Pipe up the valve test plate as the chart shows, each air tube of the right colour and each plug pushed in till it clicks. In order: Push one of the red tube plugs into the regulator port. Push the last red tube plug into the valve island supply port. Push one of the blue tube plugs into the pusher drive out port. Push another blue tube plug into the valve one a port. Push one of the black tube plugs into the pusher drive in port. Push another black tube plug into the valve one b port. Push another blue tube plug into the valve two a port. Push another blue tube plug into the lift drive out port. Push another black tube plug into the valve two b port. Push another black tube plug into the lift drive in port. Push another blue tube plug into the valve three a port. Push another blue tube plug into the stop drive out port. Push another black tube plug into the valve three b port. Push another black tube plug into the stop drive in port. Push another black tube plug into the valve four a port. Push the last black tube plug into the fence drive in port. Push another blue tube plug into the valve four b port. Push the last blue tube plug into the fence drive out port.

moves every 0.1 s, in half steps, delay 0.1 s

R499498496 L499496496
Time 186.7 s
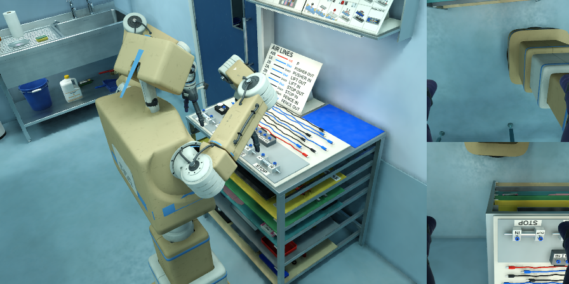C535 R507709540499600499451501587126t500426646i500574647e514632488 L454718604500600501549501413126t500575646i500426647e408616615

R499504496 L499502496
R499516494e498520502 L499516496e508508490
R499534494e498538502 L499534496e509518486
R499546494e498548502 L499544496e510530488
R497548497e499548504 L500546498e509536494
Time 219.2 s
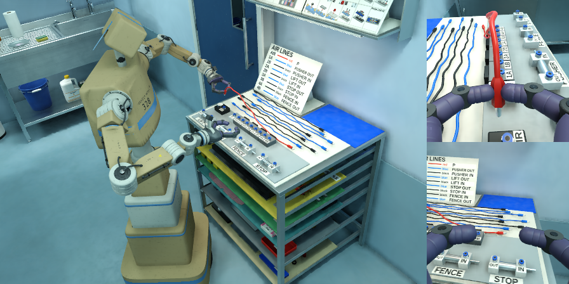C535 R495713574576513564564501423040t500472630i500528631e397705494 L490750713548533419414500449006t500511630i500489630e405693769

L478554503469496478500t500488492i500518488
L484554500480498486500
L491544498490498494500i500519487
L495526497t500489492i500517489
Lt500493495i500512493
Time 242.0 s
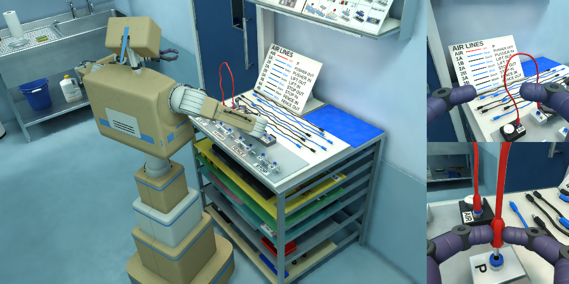C535 R498764697478522595598501522006t500488630i500511630e518721580 L433694729599508506506500400041t500529630i500472631e308697708

R498512502
R499512504
R500510500
R501508496
R502510491
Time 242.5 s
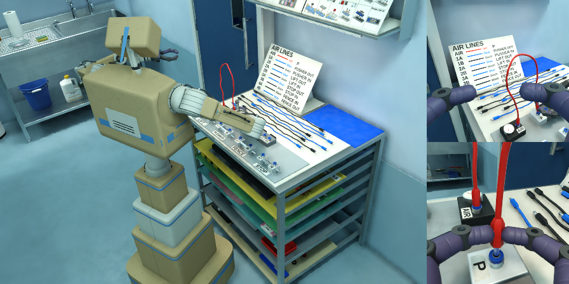C535 R497767698478521595598501522006t500489630i500511630e516723582 L433694729599508506506500400041t500529630i500472631e308697708

R501512487
R503514487
R501514487
hold
hold
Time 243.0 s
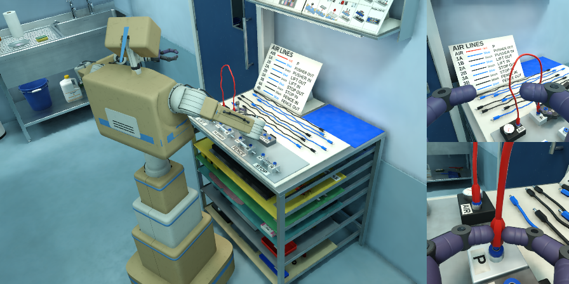C535 R498769697478521595598501522006t500488630i500511630e515723581 L433694729599508506506500400041t500529630i500472631e308697708

hold
hold
hold
hold
hold
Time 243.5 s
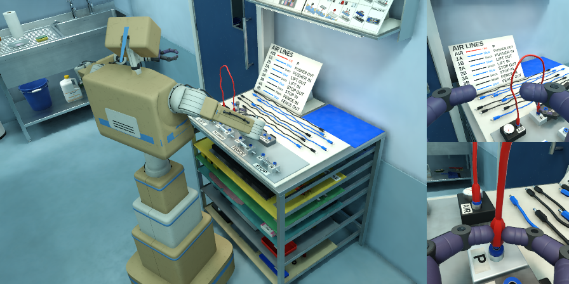C535 R498769697478520595598501522006t500488630i500511630e515724581 L433694729599508506506500400041t500529630i500472631e308697708

R502508489
R501508487t500514491i500480486
R501512487t500514490
R500518490
R500522490
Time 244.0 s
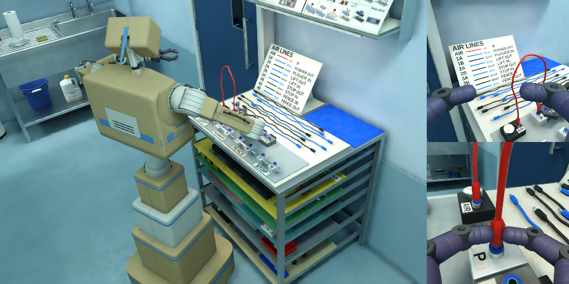C535 R498769696478520595598501522006t500488631i500511630e515724581 L433694729599508506506500400041t500529630i500472631e308697708

R500526490
hold
hold
R500514492
R500512492
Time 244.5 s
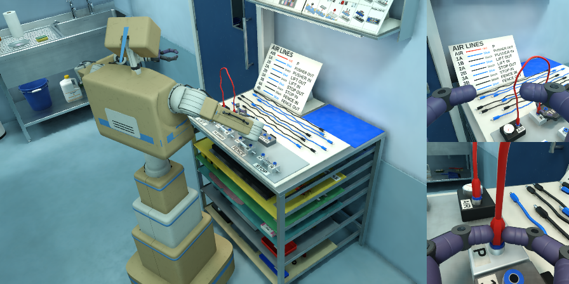C535 R498771696478520596598501522007t500488630i500511631e514725581 L433694729599508506506500400041t500529630i500472631e309697708

hold
hold
hold
R500506492t500513491i500481488
R501502494t500510493i500486491
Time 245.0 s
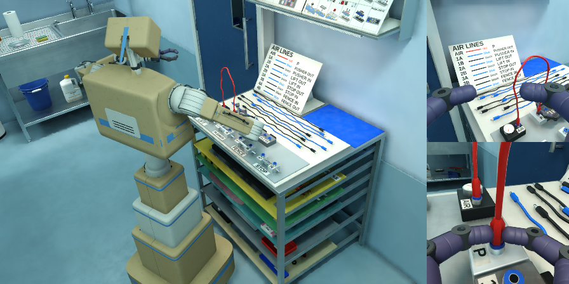C535 R498771696478520596598501522007t500488630i500511630e514725581 L433694729599508506506500400041t500529630i500472631e309697708

R501498494t500508495i500489494
R498496492t500506496i500491495
Rt500505496i500493496
Rt500504497i500494496
hold
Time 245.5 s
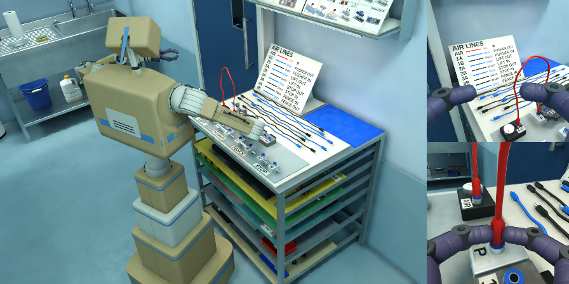C535 R498771696479521595598501522007t500488631i500512631e515724580 L433694729599508506506500400041t500529630i500472631e308697708

Ri500495497
Rt500502498i500496498
Rt500501499i500499499
Rt500499500i500501500
Rt500497500i500503500
Rt500494500i500505500
Rt500492500i500508500
Ri500506500
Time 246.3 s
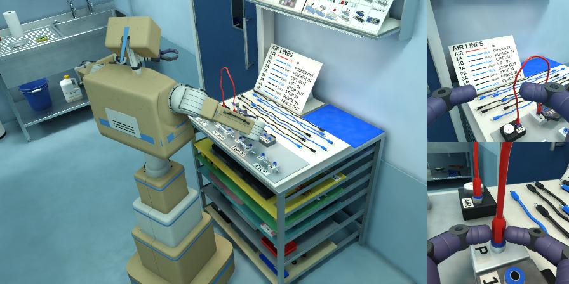C535 R498771696478522595598501522013t500485631i500514631e515724580 L433694729599508506506500400041t500529630i500472631e308697708

Ri500503499
hold
hold
R502496498
R502494491
R502490483
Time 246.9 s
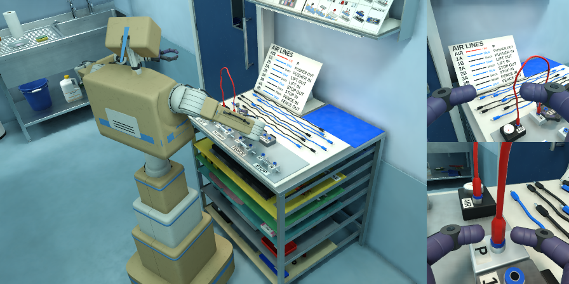C535 R498771696478522595598501522024t500479630i500520630e515724580 L433694729599508506506500400041t500529630i500472631e308697708

R506478470
R508462461t500495499i500505500
R507434459t500492500i500508500e536458459
R505408466t500493500e540446460
R501392479i500505500e536442467
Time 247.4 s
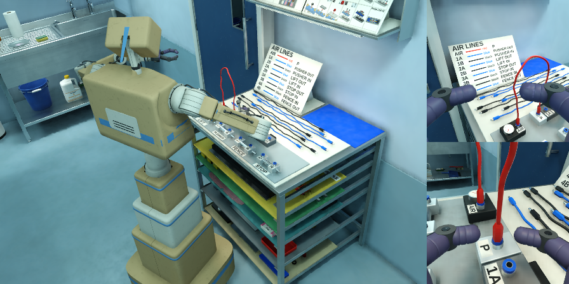C535 R499760687479522595598501521035t500474630i500525630e520719572 L433694729599508506506500400041t500529630i500472631e308697708

R498386490e530444479
R499380496502498500500
R501384496502496500500
R502384498504496501500
R503382493504496501500
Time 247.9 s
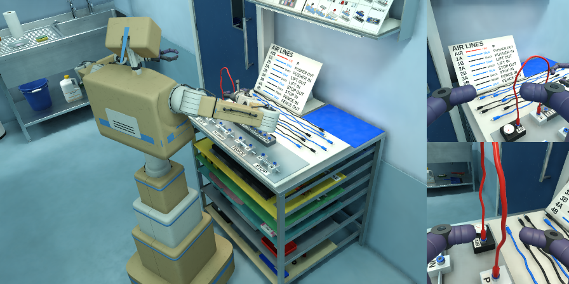C535 R499733686478521595598500522040t500471630i500528631e528704565 L433694729599508506506500400041t500529630i500472631e308697708

R514394472507496503500
R528404451511498504500e508448445
R534412443513498503500e502454436
R536412443511498502500
R530430450509500502500
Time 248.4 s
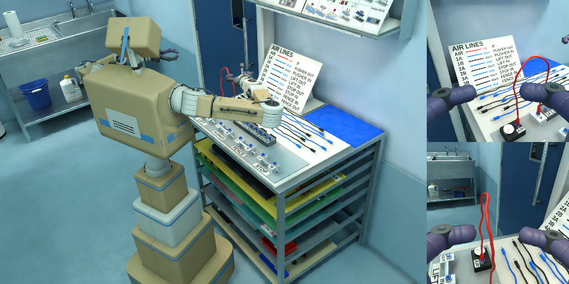C535 R506703676476513596597501524040t500471630i500528631e531691553 L433694729599508506506500400041t500529630i500472631e308697708

R522450462509500502500
R512472479
hold
R500496498502500500500
hold
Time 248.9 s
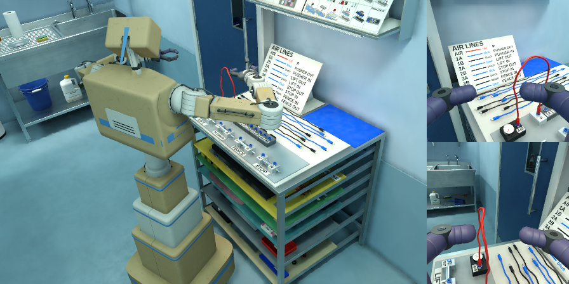C535 R510695669476508597597501524040t500471630i500528631e529686544 L433694729599508506506500400041t500529630i500472631e308697708

hold
hold
R498498498
R496498499
hold
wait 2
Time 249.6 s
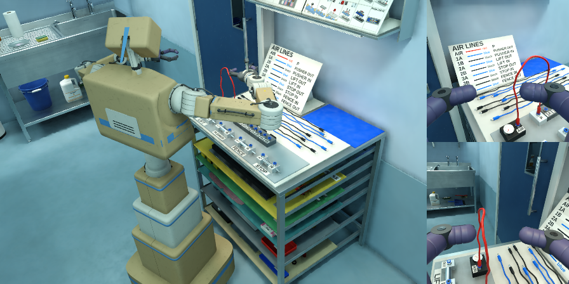C535 R510695669476508597597500524040t500471630i500528631e529686544 L433694729599508506506500400041t500529630i500472631e308697708

B500500498
B500502492
B499505483
B499507472
R496496499 B498509463
B498512455
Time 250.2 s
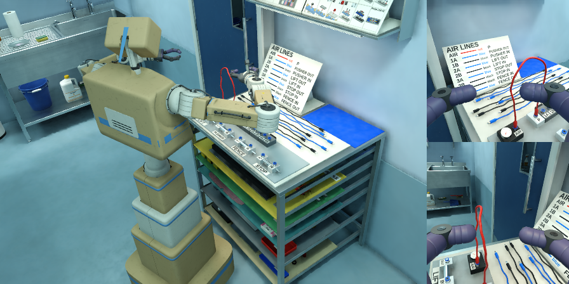C535 R511695664481508598598500519040t500471630i500528631e524686538 L438694728600508501501500400041t500529630i500472631e312697713

B498514447
B498516439
B498518432
B498518429
B497519424
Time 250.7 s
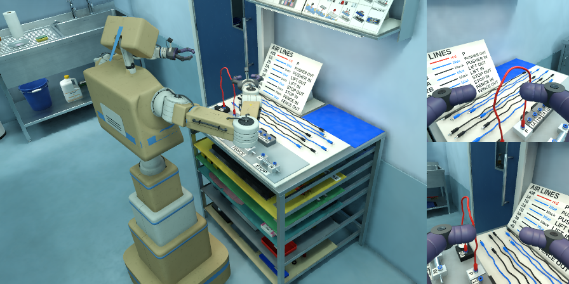C535 R515694647499508600600500501040t500471630i500528631e502686518 L454694722598508483483500401041t500529630i500472631e330697734

B497520421
B498521420
B498522418
B497521419
B497521420
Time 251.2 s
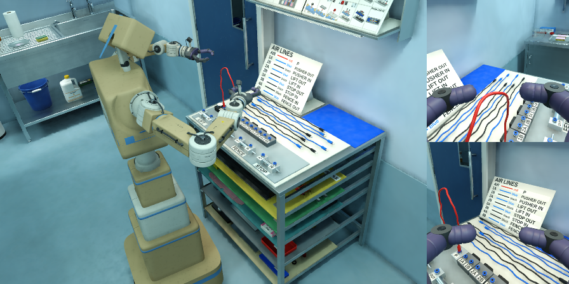C535 R513694618528508596596500472040t500471630i500528631e464686499 L477694708589508456455501411041t500529630i500472631e362697754

B498519425
B498518429
B498517435
B498516439
B498514448
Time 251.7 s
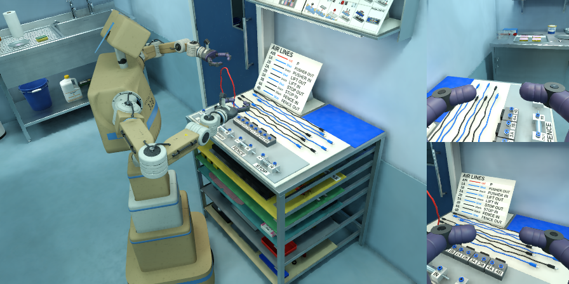C535 R503695589556508583583500444040t500471630i500528631e424686491 L496694686571508431430500428041t500529630i500472631e397697764

B498511457
B498509464
B499507474
B500504484
B500501493
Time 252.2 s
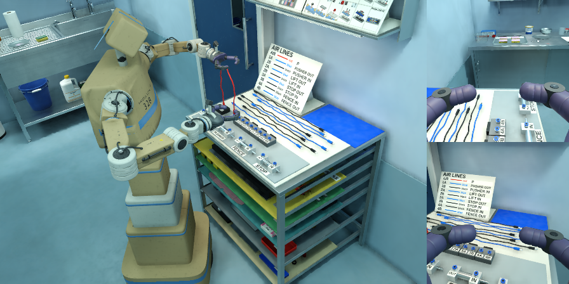C535 R495694577567508574574500433040t500471630i500528631e401686491 L502694674560508421421500439041t500529630i500472631e417697766

hold
hold
hold
hold
L498498509510504506500
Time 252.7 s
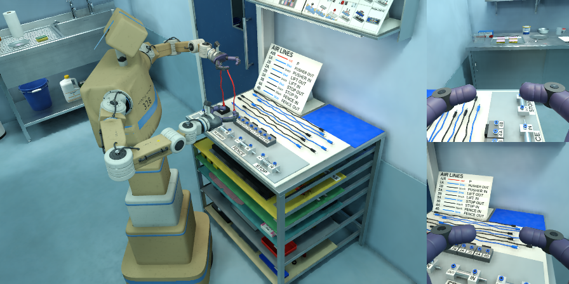C535 R494694576569508572572500431040t500471630i500528631e399686491 L503694672559508420419500441041t500529630i500472631e418697766

L499498521522510514500e520484496
L499502551533514521500e522468497
L498510584541518526500
L498514611543518525500
L496518618543518525500
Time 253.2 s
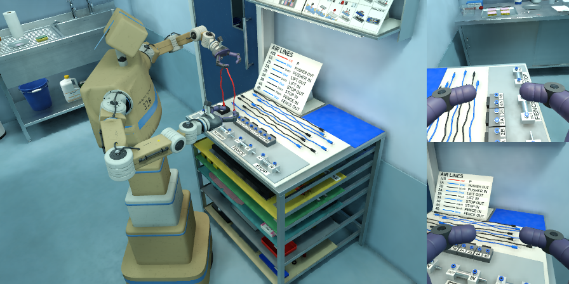C535 R494694576569508572572500431040t500471630i500528631e399686491 L503696683548533419414501449041t500529630i500472631e422690766

L494516610540514522500e543430480
L490514594535508519500e531426483
L491514586534504515500e522422481
L493512577534500515500e514414480
L494512575532498513500e511414477
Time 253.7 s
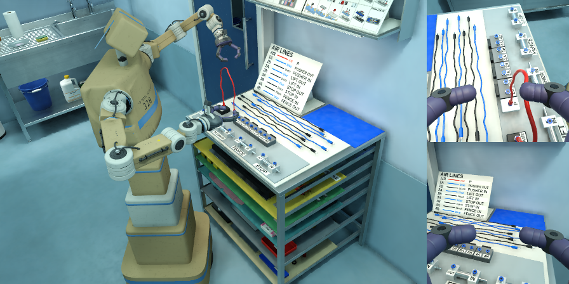C535 R494694576569508572572500431040t500471630i500528631e399686491 L501703711531565431409500459041t500529630i500472631e429672763

L497512577534496515500e517416465
L495516579541494517500e528410451
L495522577550494522500e533418437
L496550554552494521500e535452447
L498586527546496521500e537494463
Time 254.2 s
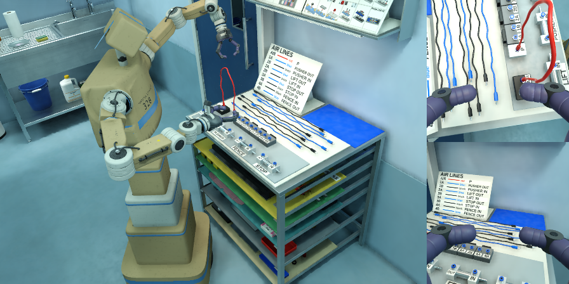C535 R494694576569508572572500431040t500471630i500528631e399686491 L500709732521588457410499456041t500529630i500472631e433651753

L498616511535498517500e533528482
L496624501525498511500e526550498
L496624499515498505500
L496622499511498502500
L498624498507500503500
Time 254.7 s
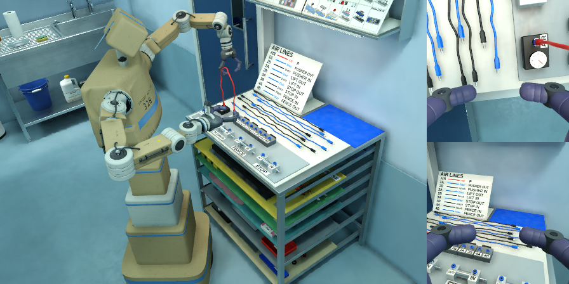C535 R494695576569508572573500431040t500471630i500528631e399686491 L500738736508598483411500454041t500529630i500472631e440658750

L502622498504500501500
L504606499
L502588500502500498500
L500568502e512554489
L498548502e508544492
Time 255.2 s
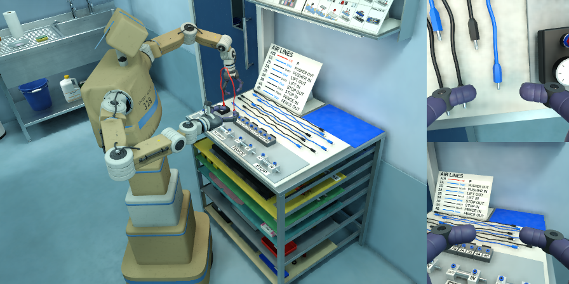C535 R494695576569508572573500431040t500471630i500528631e399686491 L500769736506599487411500454041t500529630i500472631e446674748

L497522503
L498506500
hold
hold
L494516501500496500500t500493500i500506500
